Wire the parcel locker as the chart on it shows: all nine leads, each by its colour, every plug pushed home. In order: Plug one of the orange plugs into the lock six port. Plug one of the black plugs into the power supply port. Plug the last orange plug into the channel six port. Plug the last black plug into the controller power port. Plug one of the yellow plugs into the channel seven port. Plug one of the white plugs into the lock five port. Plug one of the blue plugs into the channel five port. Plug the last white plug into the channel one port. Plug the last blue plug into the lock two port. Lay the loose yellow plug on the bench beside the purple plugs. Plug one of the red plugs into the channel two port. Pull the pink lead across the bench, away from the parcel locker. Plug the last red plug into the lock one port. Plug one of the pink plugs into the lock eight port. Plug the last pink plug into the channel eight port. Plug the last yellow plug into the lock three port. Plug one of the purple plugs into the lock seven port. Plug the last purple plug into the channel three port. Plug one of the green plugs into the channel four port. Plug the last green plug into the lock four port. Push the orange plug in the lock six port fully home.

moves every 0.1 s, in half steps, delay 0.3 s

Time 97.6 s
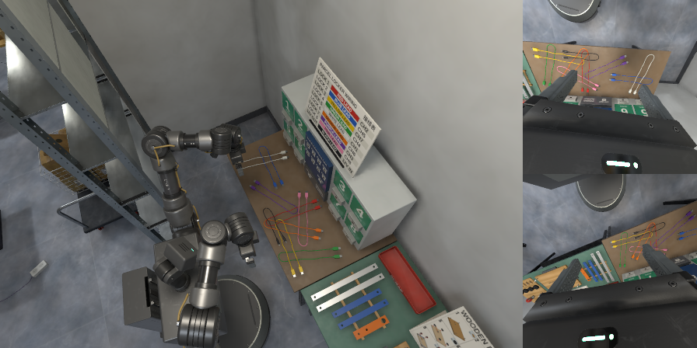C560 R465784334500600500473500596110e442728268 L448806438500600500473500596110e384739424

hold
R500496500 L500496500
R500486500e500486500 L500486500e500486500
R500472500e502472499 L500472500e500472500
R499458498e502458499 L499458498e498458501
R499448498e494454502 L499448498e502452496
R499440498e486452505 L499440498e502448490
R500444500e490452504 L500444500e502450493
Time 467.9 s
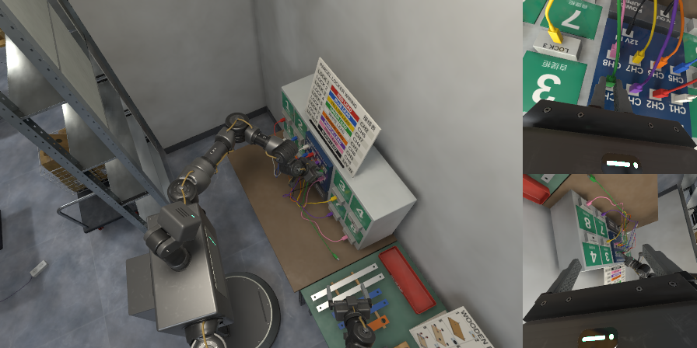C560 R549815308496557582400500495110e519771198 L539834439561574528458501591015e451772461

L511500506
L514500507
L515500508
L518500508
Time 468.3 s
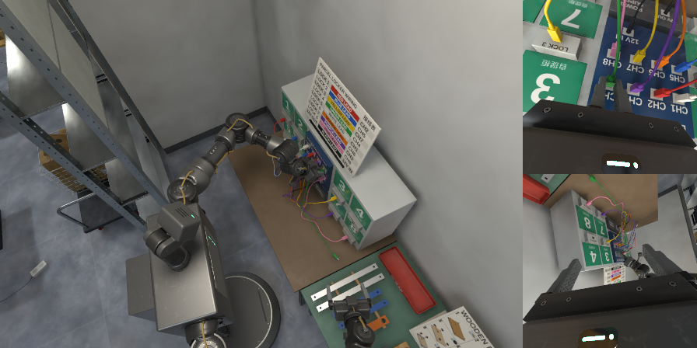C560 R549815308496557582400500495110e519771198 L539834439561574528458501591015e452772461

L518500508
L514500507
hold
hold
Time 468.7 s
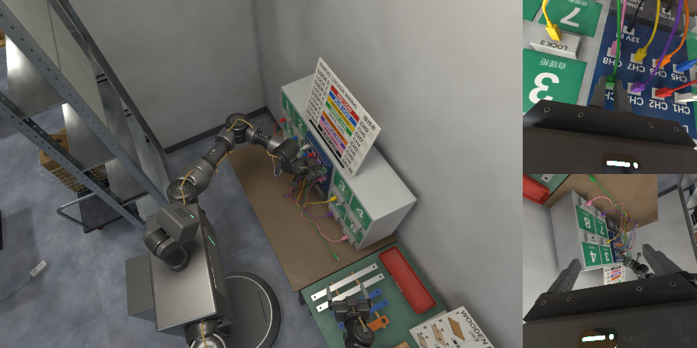C560 R549814308496557582400500495110e518771198 L541834439561574528458501591015e452773461

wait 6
L510500505
L507500502
L503500500
L499500498
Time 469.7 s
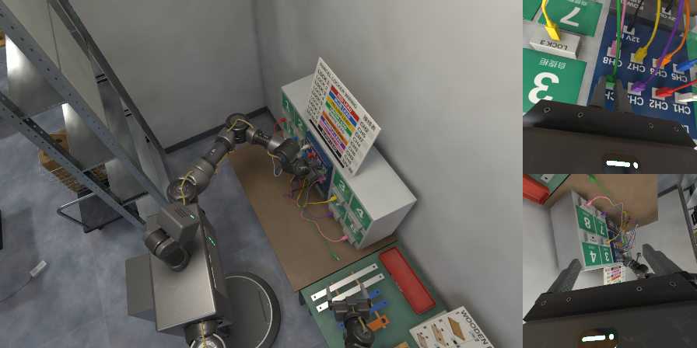C560 R549814308496557582400500495110e518771198 L541834439561574528458501591015e452773461

L496500495
L493498495
hold
hold
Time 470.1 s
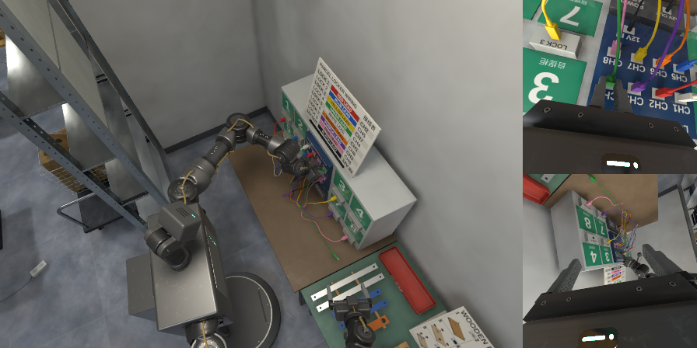C560 R549815308496557582400500495110e518771198 L541834439561574528458501591015e452773461

hold
hold
hold
hold
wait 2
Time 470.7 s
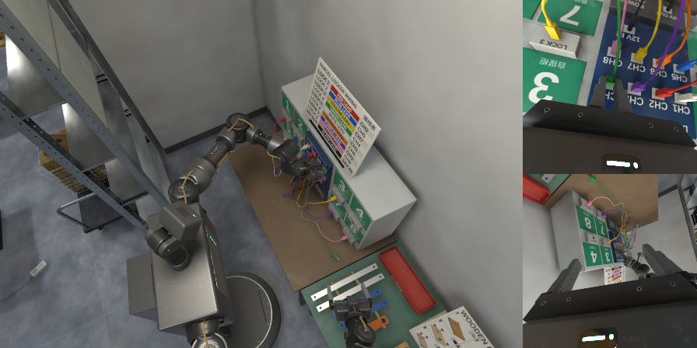C560 R550815308496557582400500495110e518771198 L541834439562573529457501590015e452773461

hold
L492498494500500500514
L492498494500500500513
hold
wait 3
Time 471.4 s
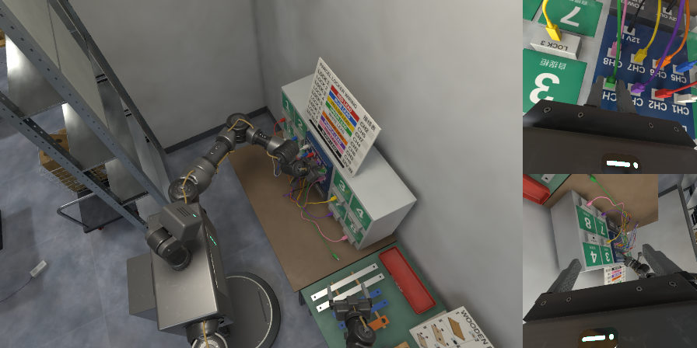C560 R549815308496557582400500495110e518771198 L540834439562573529457501590029e451773461

hold
hold
hold
hold
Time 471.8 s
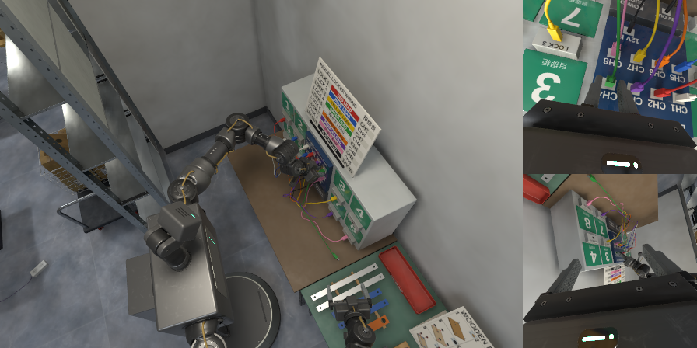C560 R549815308496557582400500495110e518771198 L540833439562573529457501590028e451773461

hold
L496496498
L492488497
L484478490
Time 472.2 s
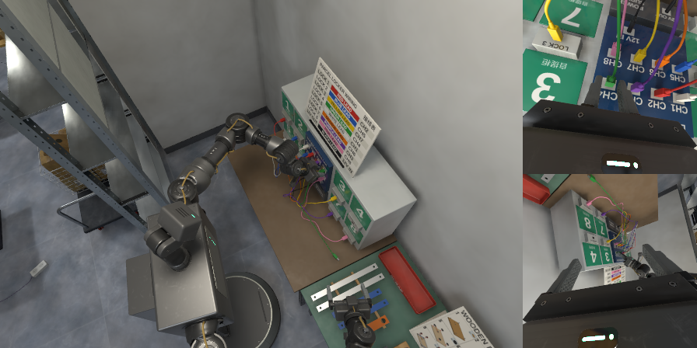C560 R549815308496557582400500495110e519771198 L540833439562573529457501590028e451773461

L477472483500504500500
L472478471500508500500e495480504
L474488459502516499503
L476508439502524499500
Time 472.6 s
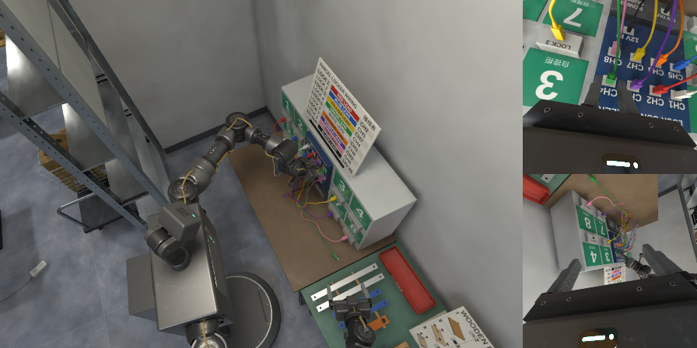C560 R549815308496557582400500495110e518771198 L538831437562573528458501591028e451772462

L478524423502534496497
L480532414502538496500
L482530412502540496496
L485532410502540496500
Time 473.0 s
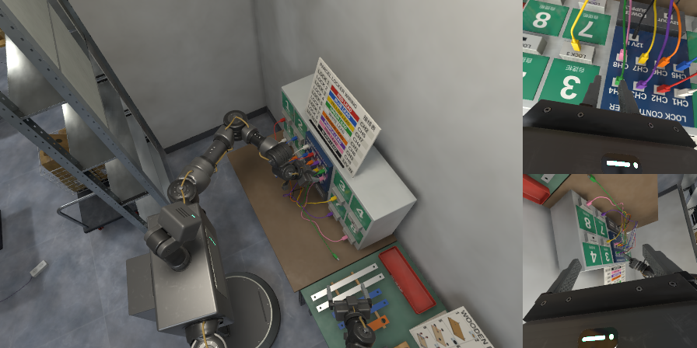C560 R549815308496557582400500495110e518771198 L533830428566572521469500595031e450770462

L489538409500540497500
L499548408500538500500e504544489
L510558409501538502500
L519564409501538502500
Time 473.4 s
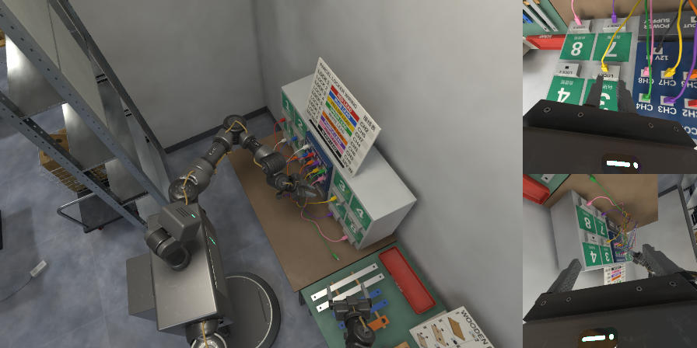C560 R549815308496557582400500495110e518771198 L529836411571570504495499600025e447777463

L520568411500536503500
L520570411500536503500e536548463
L522572409501536504500
L522574409501536504500
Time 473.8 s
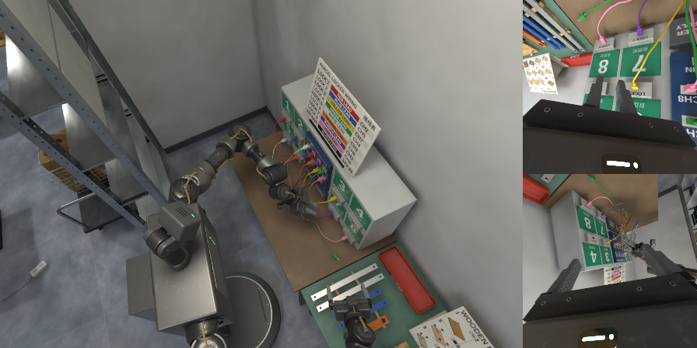C560 R549815308496557582400500495110e518771198 L531847394569571487519499598025e450786459

L523574408501536504500
L525578417501536504500
L530580431501536504500
L536586450501536504500e544528441
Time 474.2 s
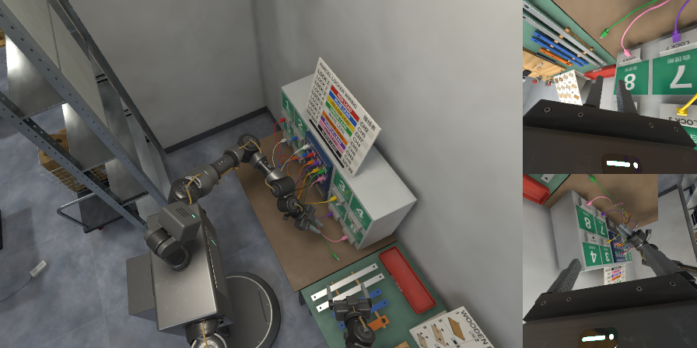C560 R549815308496557582400500495110e518771198 L535861376562573472542499591025e458795451

L543590465503536503500
L547588475501534502500
L545584479501530502500
L539578490501524502500
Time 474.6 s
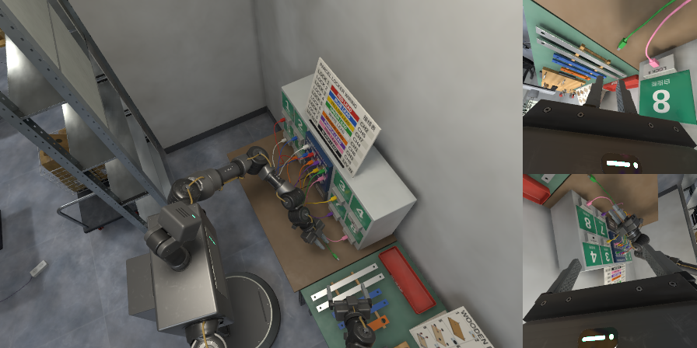C560 R549815308496557582400500495110e518771198 L542877364551575459563500578025e466803439

L531568499500518500500
L522558510499512498500
L516548512497508497500
L513538512
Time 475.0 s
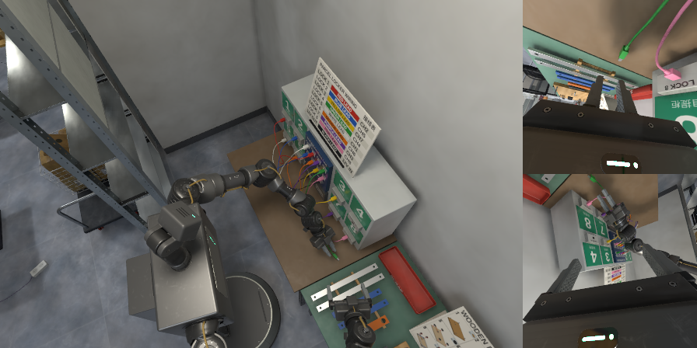C560 R549815308496557582400500495110e518771198 L550893360542576450576500564025e474808426

L511530509499502498500
L508520506
L504512505500502500500
hold
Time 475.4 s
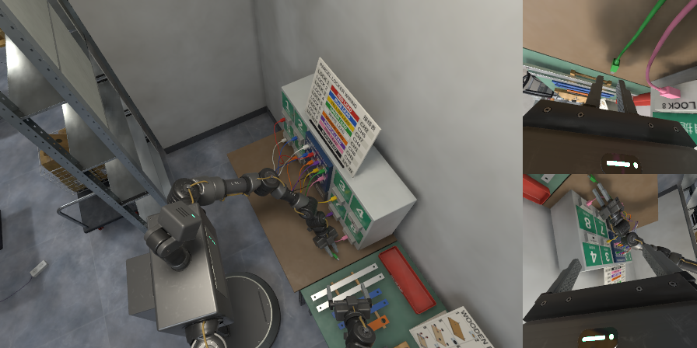C560 R549815308496557582400500495110e518771198 L553902362540575447580500560025e477812417

L500502500
hold
hold
hold
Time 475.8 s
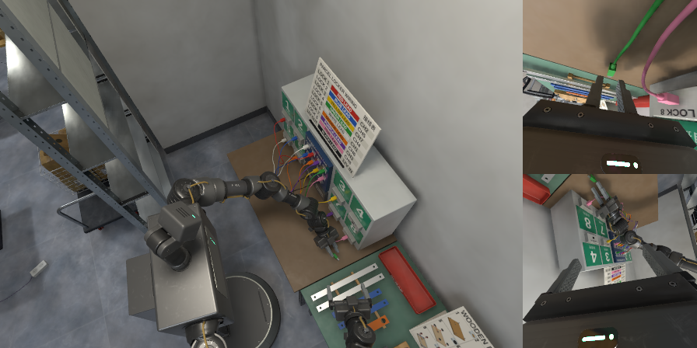C560 R549815308496557582400500495110e518771198 L554904363539575446581500559025e478814413

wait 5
L500504500
L500510500
L502520496
L502524493499500498500
L502524493
L502520496
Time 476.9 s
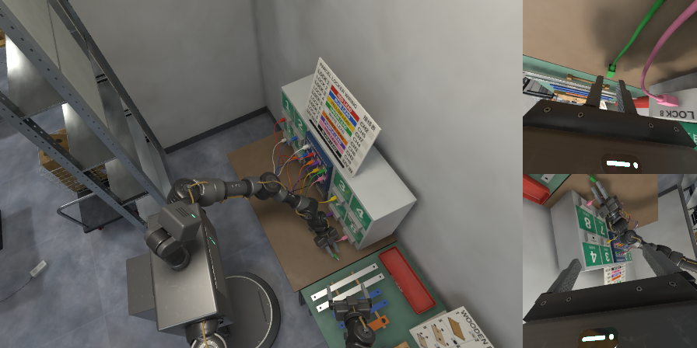C560 R549815308496557582400500495110e518771198 L554905363540575447580500559025e478814412

L502514496
L500510497
hold
hold
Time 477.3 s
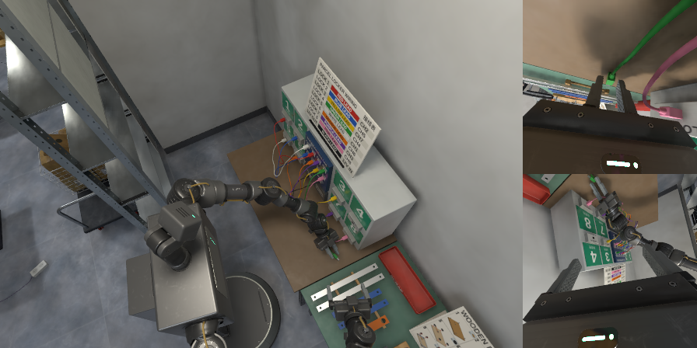C560 R549815308496557582400500495110e518771198 L555909362540574446580500559025e478817407

hold
hold
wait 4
L500500500500500500475
hold
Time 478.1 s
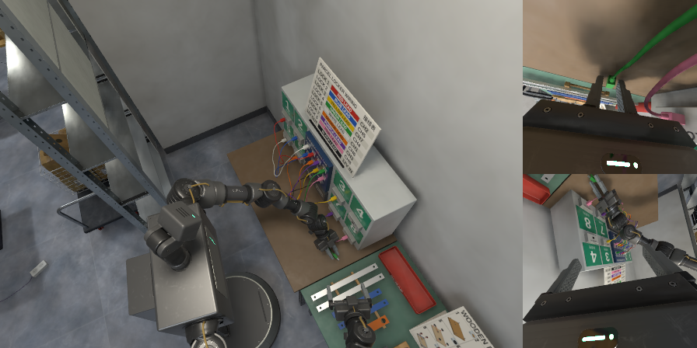C560 R549815308496557582400500495110e518771198 L555911361540574446580500559025e478818405

hold
hold
hold
hold
hold
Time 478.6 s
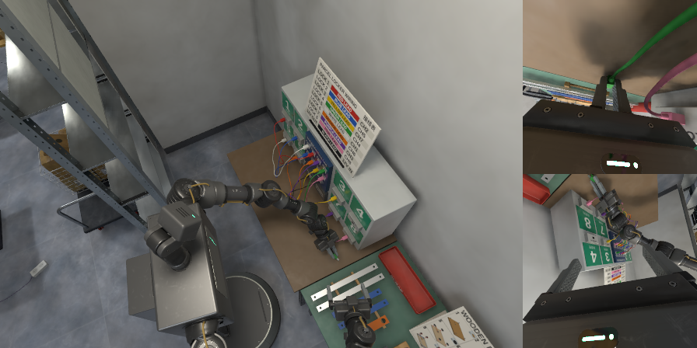C560 R549815308496557582400500495110e518771198 L555911361540574446580500559012e478818405

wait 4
L497492500
L495482497
L492468494
L489458491497498500500
L486452491491494502500e489480555
L485452492484490503500
L486454493476486505500
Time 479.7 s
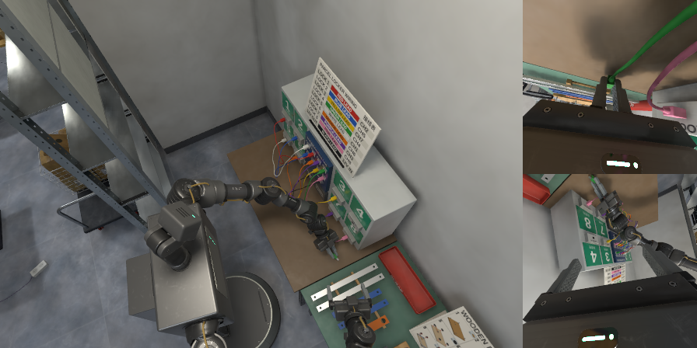C560 R549815308496557582400500495110e518771198 L554909361540574446580500560012e477816409

L487458498470482508500
L489458499465480509500
L489460499465478509500
L490458498464478508500
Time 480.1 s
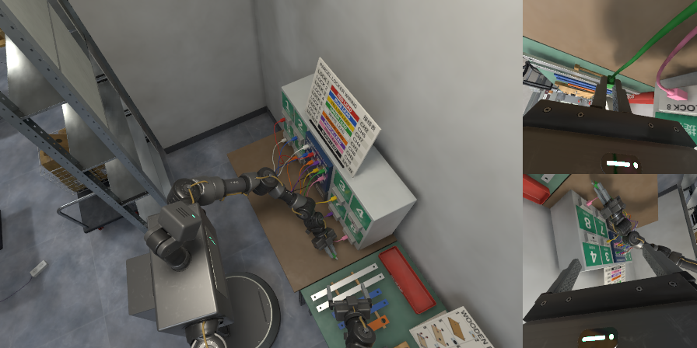C560 R549815308496557582400500495110e518771198 L551899359542570443576507564012e474814420

L490458498464478508500
L492458499466478506500
L489458499467478508500
L489458502467478508500
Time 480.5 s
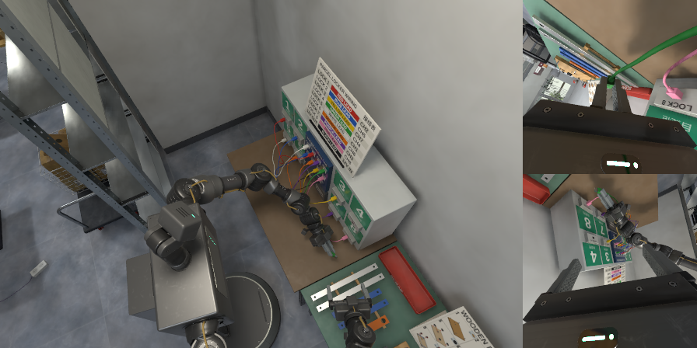C560 R549815308496557582400500495110e518771198 L549891359547559434565527571012e467817426

L490456504465478509500
L490458504464478508500
L492458507464478508500e459518514
L495462510464478508500
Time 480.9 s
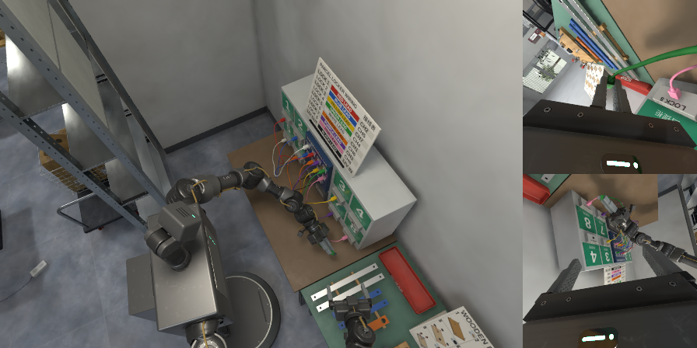C560 R549815308496557582400500495110e518771198 L548882359555546430553546572012e458821431

L501462513467478508500
L502464514467478508500
L505464517465478509500
L505466517464478508500
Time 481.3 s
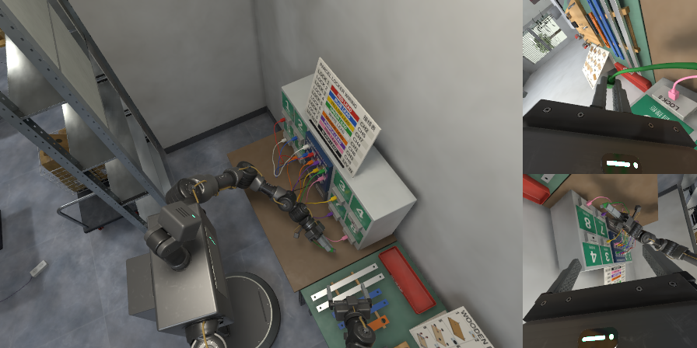C560 R549815308496557582400500495110e518771198 L546875360562535429541562567012e450824434

L503464516466478506500
L503464516467478508500
L503464516467478508500
L503466516465478509500
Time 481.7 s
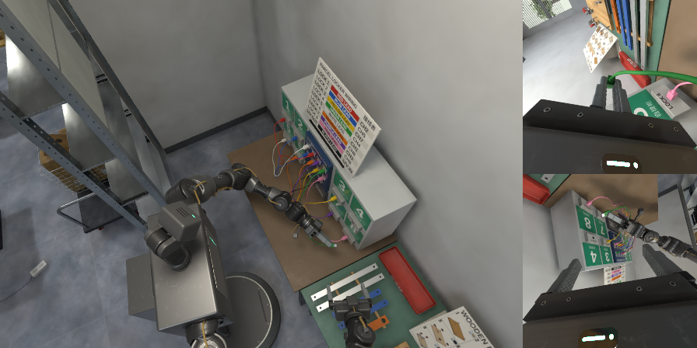C560 R549815308496557582400500495110e518771198 L547869363570523433527579555012e443829434

L503466516464478508500
L503466516467478508500
L503468516468478506500
L510472518471480507500e485516486
